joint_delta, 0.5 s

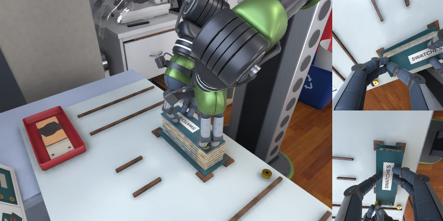R joints -46 15 59 -33 -44 -126, 461 117 98, 0 0 -100, -98 -18 0, 20, tips 0 -19 146, 12 18 147, -12 17 146. L joints 7 12 64 30 -101 50, 481 220 104, 2 1 -100, -53 -85 -2, 0, tips 0 6 142, 12 -6 144, -12 -7 144. Torso joints 815. Base. Camera 749 465 446, -46 -66 -60, -81 59 -3

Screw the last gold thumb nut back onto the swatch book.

R500500501501499499500t500501500i500500499m500500500 L500501490500506496505t500505502i500496501m500496501 B500500500
